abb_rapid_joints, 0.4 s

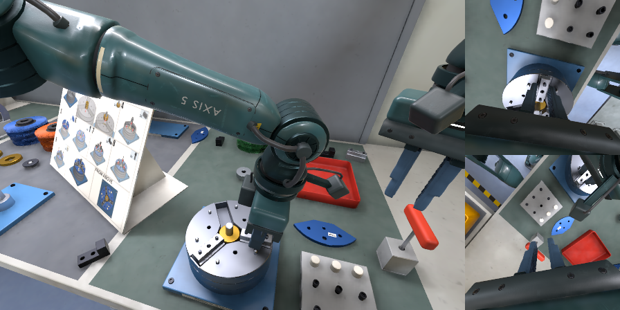R joints 127 60 -93 124 -58 103 -68, 318 -229 209, 1 0 -100, 71 70 0, 22. L joints 121 0 -109 101 -63 76 -15, 344 -43 83, 4 14 -99, -96 27 0, 22. Torso joints 310. Base. Head 0 34. Camera 117 0 406, 82 0 -57, 0 -100 0
T_ROB_R: MoveAbsJ [127.0,60.3,-93.2,123.8,-58.4,103.2,-68.0], vmax, fine, tool0;
T_ROB_R: g_MoveTo 21.9;
T_ROB_L: MoveAbsJ [121.4,0.0,-108.9,101.1,-62.7,76.2,-14.9], vmax, fine, tool0;
T_ROB_L: g_MoveTo 21.9;
Set_torso [310.4];
Set_base [0.0,0.0,0.0];
Set_head [0.0,34.5];

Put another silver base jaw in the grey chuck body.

T_ROB_L: MoveAbsJ [122.7,0.7,-107.3,100.6,-61.1,78.1,-15.6], vmax, fine, tool0;
Set_base [0.0,0.1,0.0];
